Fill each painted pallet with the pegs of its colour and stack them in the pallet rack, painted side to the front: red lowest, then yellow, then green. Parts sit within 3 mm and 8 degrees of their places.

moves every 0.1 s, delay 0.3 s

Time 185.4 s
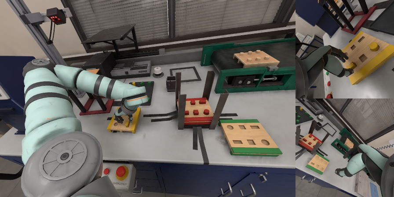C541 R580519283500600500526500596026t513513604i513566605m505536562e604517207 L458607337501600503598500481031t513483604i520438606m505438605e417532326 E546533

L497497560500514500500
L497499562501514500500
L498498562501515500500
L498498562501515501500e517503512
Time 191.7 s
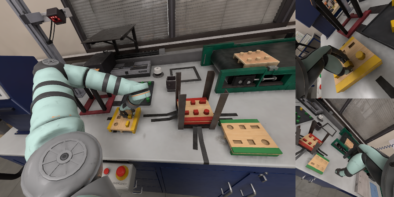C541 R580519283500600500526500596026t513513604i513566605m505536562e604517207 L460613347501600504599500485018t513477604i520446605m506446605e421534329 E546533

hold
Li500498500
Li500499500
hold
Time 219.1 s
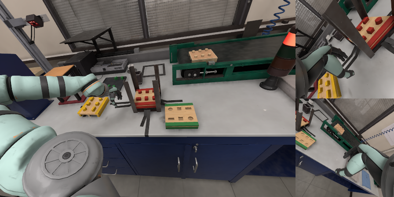C541 R580519283500600500526500596026t513513604i513566605m505536562e604517207 L446598362501600500481500402041t513488604i520433605m506434605e394522291 E546533

hold
hold
L489498500497495497500
L477497500493489494500
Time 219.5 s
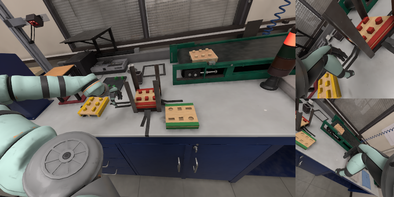C541 R580519283500600500526500596026t513513604i513566605m505536562e604517207 L447598362501600500480500402041t513488604i520433605m506434605e393522291 E546533

L465497500489483491500
L457497501486478488500e496502489
L455496501486475487500e495505491
L457497501486474487500e496505494
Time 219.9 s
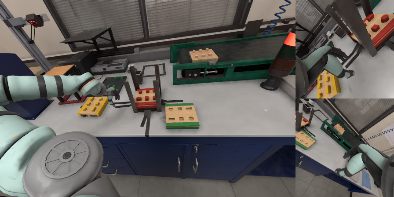C541 R580519283500600500526500596026t513513604i513566605m505536562e604517207 L442598362506600495488496401041t513488604i520433605m506434605e393522289 E546533

L461498500487472488500e498504497
L466498500489471489500
L471498499491471489500
L474499498491470490500
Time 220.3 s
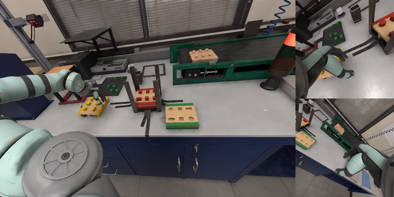C541 R580519283500600500526500596026t513513604i513566605m505536562e605517207 L423597363530593480522473406041t513488604i520433605m506434605e391523284 E546533

L476499498492469491500
L478499498492469491500e499501500
L479499497492469491500e499502500
L479499497492469491500e501499502
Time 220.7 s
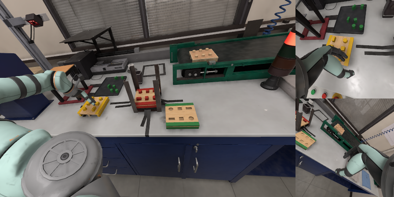C542 R580519283500600500526500596026t513513604i513566605m505536562e604517207 L410597363554583485553453430041t513488604i520433605m506434605e390523283 E546533

L479499497492469491500e504493506
L480499497492470491500
L480499497492470491500
L481499497492469491500
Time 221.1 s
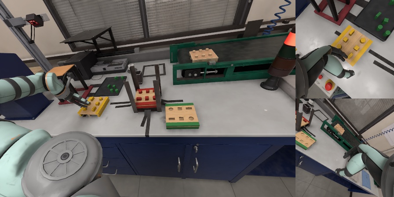C541 R580519283500600500526500596026t513513604i513566605m505536562e605517207 L401597363568573505570437468041t513488604i520433605m506434605e390524283 E546533

L483501497493469492500e505494507
L485503497494468493500
L488505497496468494500
L491506497497468496500
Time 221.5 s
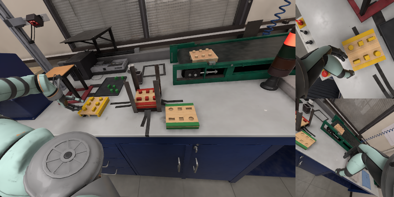C541 R580519283500600500526500596026t513513604i513566605m505536562e605517207 L392597364570565530565425510041t513488604i520433605m506434605e392522285 E546533

L495508497498469498500e507489505
L497510497499471499500e508488507
L499508497500477499500e506492506
L500505498500484500500e504495505
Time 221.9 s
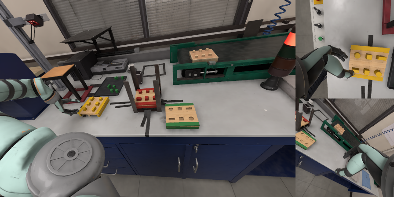C541 R580519283500600500526500596026t513513604i513566605m505536562e605517207 L386600364554562557544421543041t513488604i520433605m506434605e393519285 E546533

L500502498500492500500e503498504
hold
hold
L500498499500500500500
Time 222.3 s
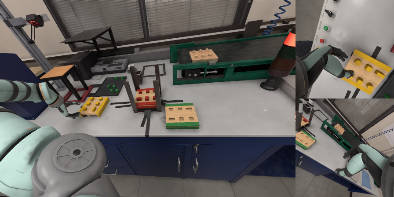C541 R581520283500600500526500596026t513513604i513566605m505536562e605517207 L385604364532562572525421556041t513488604i520433605m506434605e396516288 E546533

L500500499
L500508502
L501516505
L501521505
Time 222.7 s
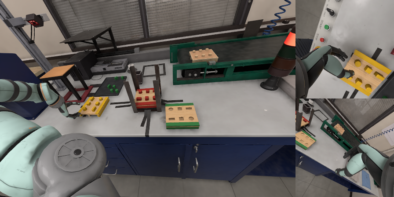C541 R580519283500600500526500596026t513513604i513566605m505536562e605517207 L385604364531562573524421557041t513488604i520433605m506434605e396515288 E546533

L502522505
L503514505
L504505507
L505500509
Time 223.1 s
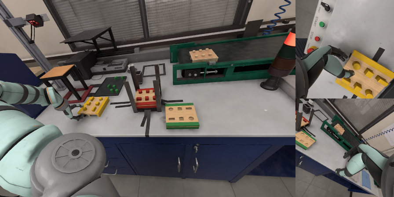C541 R580519283500600500526500596026t513513604i513566605m505536562e605517207 L385613366531562572524421557041t513488604i520433605m506434605e396519292 E546533

L505498510
L504498506
hold
L500498499
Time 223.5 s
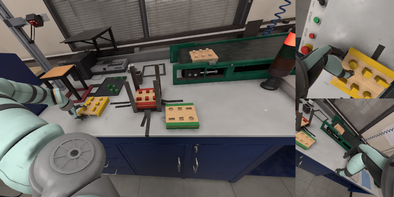C541 R580519283500600500526500596026t513513604i513566605m505536562e605517207 L387616370531562572524421557041t513488604i520433605m506434605e397522297 E546533

hold
L500498498501500500500t500497500m500503500
L499497497506500498500t500495500m500505500
L498496496511500495500t500495500m500505500
L498495494515500494500t500495500m500505500
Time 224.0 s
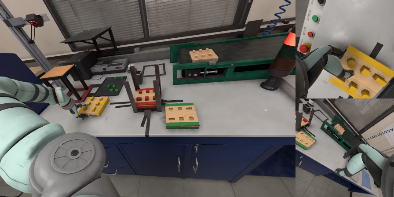C541 R580519283500600500526500596026t513513604i513566605m505536562e605517207 L388616372531561573524421557041t513487604i520433605m506434605e397522299 E546533

L498495493516500494500t500496500m499500500
L498496493516500493500t500496500m500499500e484519469
L499496494516501493500t500496500e488518475
L499496494515501494500t500496500m500501499e494509486
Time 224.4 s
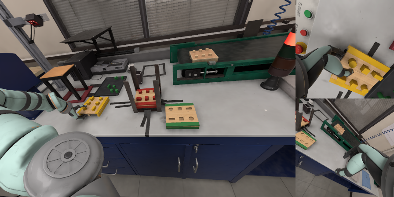C542 R580519283500600500526500596026t513513604i513566605m505536562e605517207 L387614370534545582518411542033t513482604i520433605m506438606e393524291 E546533

L498496495513500495500t500496500e498502495
L498497497508499497500t500496500e500500499
Lm500501500
Lt500497500
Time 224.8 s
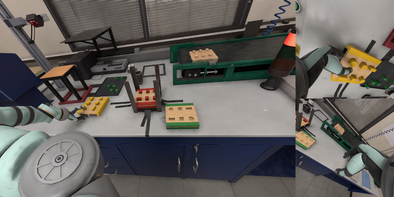C541 R581519283500600500526500596026t513513604i513566605m505536562e605517207 L387613369538522590509402520030t513477605i520433605m506436606e388531281 E546533

Lt499497500
Lt499497500
Lt500496500
Lt500496500
Lt500496500
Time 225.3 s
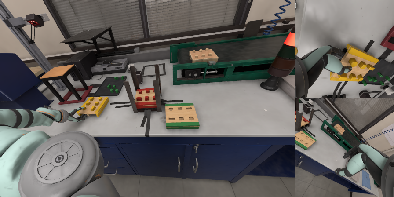C541 R580519283500600500526500596026t513513604i513566605m505536562e605517207 L386613368538517591507402516026t513473605i520433605m505435606e387531280 E546533

Lt500496500
Lt500496500
Lt500496500
Lt500498499i500502500m500503499
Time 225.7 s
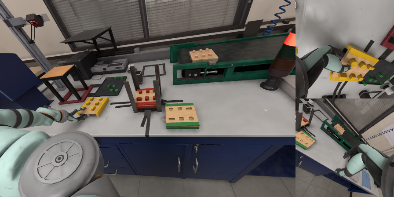C541 R580519283500600500526500596026t513513604i513566605m505536562e605517207 L386613368538517591507402516022t513469605i520433605m505435606e387531280 E546533

Lt501489495i499508499m500508498
Lt503479489i499513498m499514496
Lt504475484i499515496m499516494
Lt503479487
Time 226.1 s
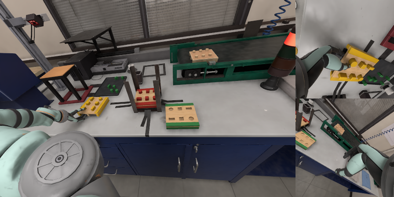C541 R580519283500600500526500596026t513513604i513566605m505536562e605517207 L386613368538517591507402516017t513464604i520434605m505435606e387531280 E546533

Lt503478487i498514497m500515495
Li498513497
hold
Lm499515494
L501496498501501499500
L501488498506501497500e502494501
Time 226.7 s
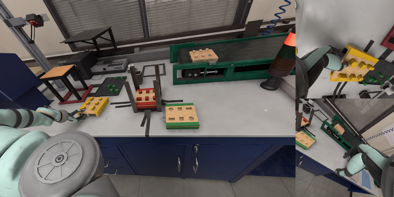C541 R580519283500600500526500596026t513513604i513566605m505536562e605517207 L386613368538517591507402516006t513458602i519439605m506439605e387531280 E546533

L500479498512500495500e503490501
L501472498515501494500e503488499
L504466499515504494500e504487501
L513461502511510495500t503476484m500513496e510480509
L522457506507515497500e517473518
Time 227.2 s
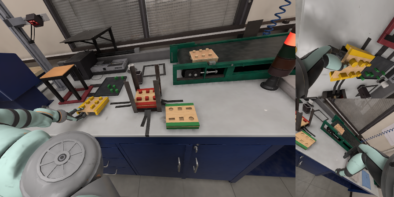C542 R580519283500600500526500596026t513513604i513566605m505536562e605517207 L387608368539508592503400508006t513459602i519440605m505440604e388528280 E546533

L529454509504520498500e520471521
L534452509502523499500e518477516
L535451509501525499500
L535450509500525499500
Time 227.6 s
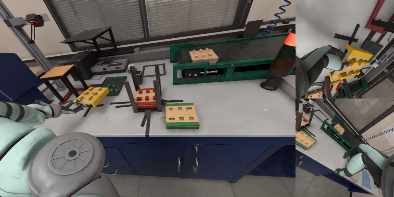C541 R581519283500600500526500596026t513513604i513566605m505536562e605517208 L393591370551491585496400492006t514459602i519440604m506441604e393518284 E546533

L535452510501525499500
L538457511501525499500
L541465512501524499500
L545472513501524499500
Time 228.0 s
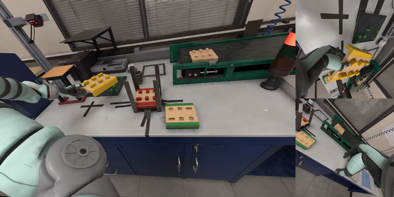C542 R580519283500600500526500596026t513513604i513566605m505536562e605517207 L409571373578491562493400494006t514459602i519440605m506441604e400509288 E546533

L549479514500525499500
L552485514501524499500
L555492515501524499500
L557496516501524499500
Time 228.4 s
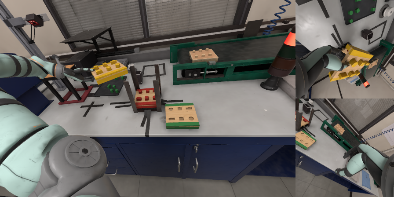C541 R580519283500600500526500596026t513513604i513566605m505536562e605517207 L428556378595490529491400497006t514459602i519440605m506440604e403510296 E546533

L555496515501523499500
L549496513500521499500
L532501508500514499500
L515506502500507499500
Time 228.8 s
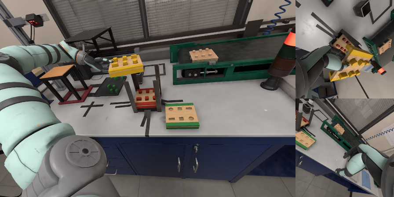C542 R580519283500600500526500596026t513513604i513566605m505536562e605517207 L453552384599490491490400501006t514459602i519440605m506440604e408521313 E546533

L504503498
L500499497
hold
hold
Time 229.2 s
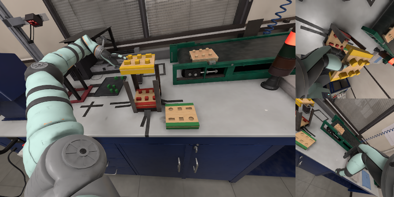C542 R580519283500600499526500596026t513513604i513566605m505536562e604517206 L467554387594490469491400504006t514459602i519440605m506440604e416535326 E546533

L501498499500500499500
hold
L501503497501500499500
L503512497503499497500
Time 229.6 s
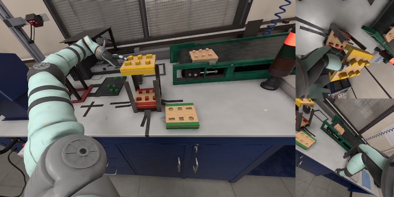C542 R580519283500600500526500596026t513513604i513566605m505536562e605517207 L468554387594490469490401504006t514459602i519440605m506440604e417535327 E546533

L503520497
L501523497501500499500
L500530498
L500540498
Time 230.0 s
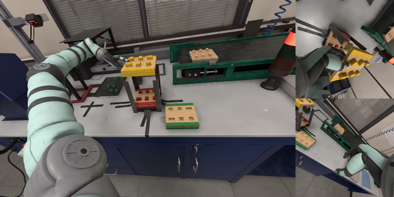C542 R580519283500600500526500596026t513513604i513566605m505536562e604517207 L468557388594488469488401501006t514459602i519440605m506440604e416535326 E546533

L500547498t502476485i500512497
L500551498
L500546498
L501536498
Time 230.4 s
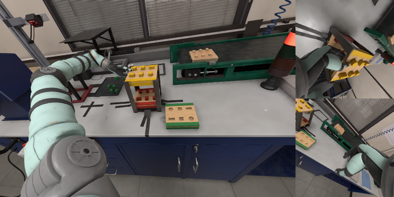C542 R580519283500600500526500596026t513513604i513566605m505536562e604517207 L469572387594488469487401501006t514459602i519440605m506440604e416540327 E546533

L501521497
L500507497
hold
hold
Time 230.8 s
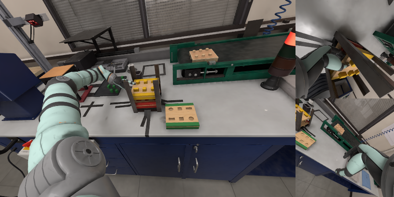C542 R580519283500600500526500596026t513513604i513566605m505536562e604517207 L469593387594488468487401501006t513460602i520440604m506440604e418550330 E546533

hold
hold
hold
L501497497
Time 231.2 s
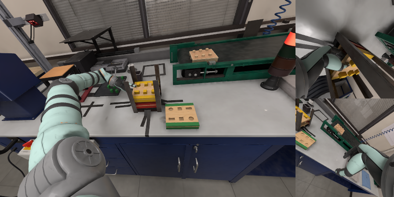C542 R580519283500600500526500596026t513513604i513566605m505536562e604517207 L469595387594488469488401501006t513460602i520441604m506440604e418551330 E546533

hold
hold
L500497498
hold
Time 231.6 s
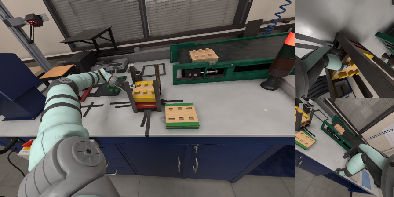C542 R580519283500600500526500596026t513513604i513566605m505536562e604517207 L469595387594488469488401501006t513460602i520441604m506440604e418551330 E546533

L500497498500500500500
L500499498498500505500
L500501498497499511500
L501501497500499514500
L502501497503500515500
L503501497504500515500
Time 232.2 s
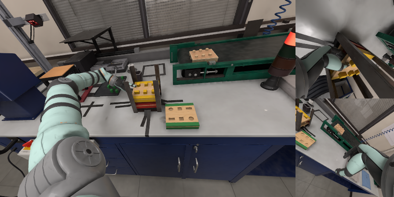C542 R580519283500600500526500596026t513513604i513566605m505536562e604517207 L469595387595491469491400502006t513460602i520441604m506440604e418550330 E546533

L503501497505500513500
L501500498503500508500
hold
hold
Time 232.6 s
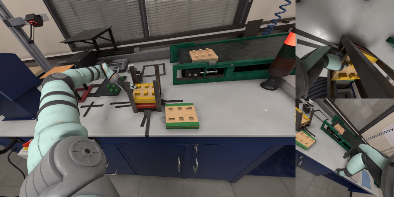C542 R580519283500600500526500596026t513513604i513566605m505536562e604517207 L470598387594513470514401499006t513459602i521440605m506440605e417545329 E546533

hold
hold
hold
L500498497
Lt504478486m499515494
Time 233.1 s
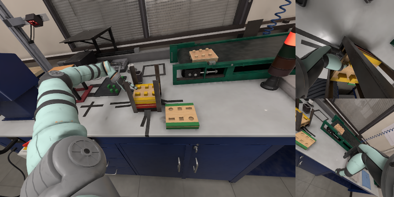C542 R580519283500600500526500596026t513513604i513566605m505536562e604517207 L470599387593520470520402497006t513458601i521440605m506439605e417543328 E546533

hold
hold
R494508503501500499500 L500501499503500506500t502488494i499506499m499508498
R486518509502499497500 L499504499505501511500t499500500i500501500m500501500
R478529516503499495500 L499505498506501512500t500501500i500499500m500499500
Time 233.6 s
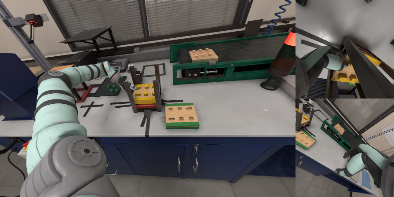C542 R580519283500600500526500596026t513513604i513566605m505536562e604517207 L470599387593520470520402497006t513458601i521440605m506439605e417543328 E546533

R472537521504499494500 L499506499506501512500t500501500i500498500m500498500
R468542524505498494500 L495505501503500508500t500499499m500498500
R468543525505498493500e492526531 L490503502i500499500m500500499
R468543525505498493500 L484498503t500492497i500502500m500502500
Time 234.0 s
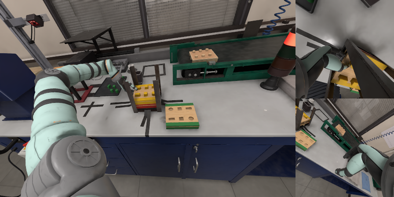C541 R573530289506600503526496597026t513513604i513566605m505536562e604520211 L469601387589536472534407489011t513463603i521439605m506439605e417541328 E546533

R466543524505498493500 L478493502t501489496i500504500m500503500
R465543523505499493500 L471489492t501489496i500505500m500504501
R466543523505499493500 L466486479t500502500i500504500m500505500
R468543522505498493500 L464485469t500514503i500503500
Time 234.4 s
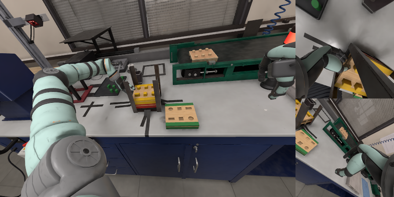C542 R559549301517598510522487597026t513513604i513566605m505536562e600530224 L463601389587541472539409488014t512465603i521439605m506439605e416540327 E546533

R469543522505498494500 L465487465t500516503
R468544523505498494500 L472490470t500513502
R468544525506498493500 L481493479e494487487
R468544525506498493500 L490496489
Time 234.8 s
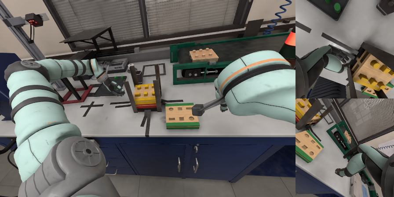C542 R545569312527595516518479596026t513513604i513566605m505536562e592539237 L449596380587541473539409488011t513467603i521443605m506444605e411530320 E546533

R469545524505498493500 Lt500502500
R474545519504499494500
R481543513504499496500
R491535506503499498500e482512505
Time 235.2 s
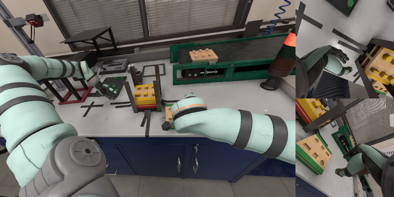C542 R531589324536590524512470595026t513513604i513566605m505536562e577551249 L442595373587541473539409488020t513476604i521444605m506444605e409522313 E546533

R498526501e490500503
R501513499e495498502
L500498498
hold
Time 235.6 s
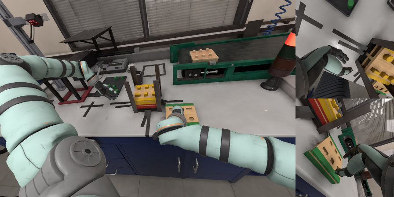C542 R524607330541587528509466593026t513513604i513566605m505536562e565560253 L442595372587541472539409488021t513477604i521444605m506444605e409522313 E546533

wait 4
R501498498
hold
hold
hold
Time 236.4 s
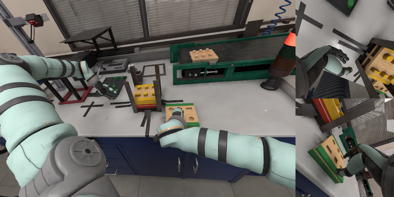C542 R524609330540587528509466593026t513513604i513566605m505536562e564560253 L442594372587541472539409488021t513477604i521444605m506444605e409522313 E546533

R500504498
R499510497
R499511497
R500510498
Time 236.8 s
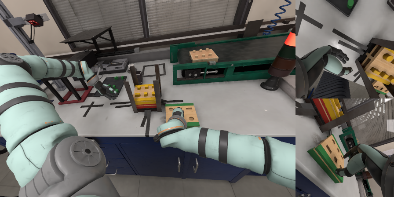C542 R525610330540587528509466593026t513513604i513566605m505536562e564560253 L442594372587541472539409488021t513477604i521444605m506444605e409522313 E546533

R501510499
R500509499
R500505498
R500500498
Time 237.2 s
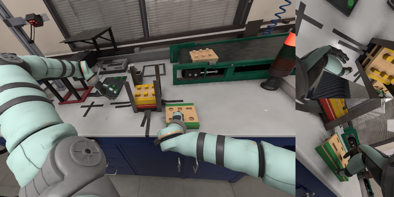C542 R524615329541587528509466593026t513513604i513566605m505536562e564563253 L442594372587541472539409488021t513477604i521444605m506444605e409522313 E546533

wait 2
R500499499t500503500i500497500
R500500499t500505500i500495500
Ri500495500
R500499498t500504500i500495500
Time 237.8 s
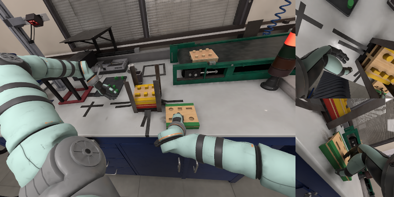C542 R524617329540587528509466593026t513513604i513566605m505536562e563565253 L442594372587541472539409488021t513477604i521444605m506444605e409522313 E546533

Rt500504500i500501500
hold
Rt500504500
Rt500499500i500499500
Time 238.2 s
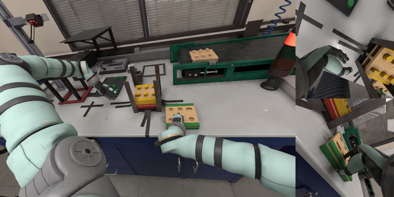C542 R524618329540587528509466593018t513518604i513561605m505536562e563565253 L442594372587541472539409488021t513477604i521444605m506444605e409522313 E546533

Rt501512497i502485497m500500499
Rt502526491i503472491m500500497
Rt504534485i505466485
Rm500500497
Rt503535484i506466485m500500497
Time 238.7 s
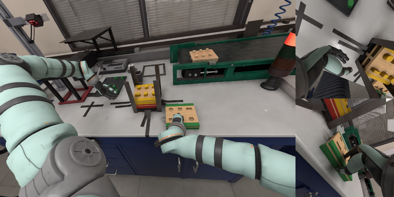C542 R524618329540587528509466593015t513521604i513561605m505536562e563565253 L442594372587541472539409488021t513477604i521444605m506444605e409522313 E546533

Rt503534484
Rm500500497
hold
hold
